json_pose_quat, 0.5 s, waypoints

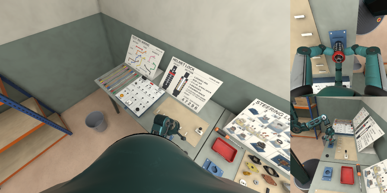R 319 -162 74, -1 -1 -100, -17 99 -1, 28, tips 0 -22 135, 19 11 135, -20 11 135. Base. Camera 101 -2 833, 57 -1 -82, -2 -100 0
{"arm": {"position": [0.319, -0.162, 0.074], "rotation": [0.005, 0.083, -0.997, 0.003], "gripper": 0.028, "thumb": [0.000, -0.022, 0.135], "index": [0.019, 0.011, 0.135], "middle": [-0.020, 0.011, 0.135]}, "base": [0.000, 0.000, 0.000]}

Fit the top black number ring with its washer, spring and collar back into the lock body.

{"arm": {"position": [0.319, -0.162, 0.073], "rotation": [0.002, 0.084, -0.997, 0.002], "gripper": 0.034, "thumb": [0.000, -0.026, 0.135], "index": [0.022, 0.013, 0.136], "middle": [-0.023, 0.013, 0.136]}}
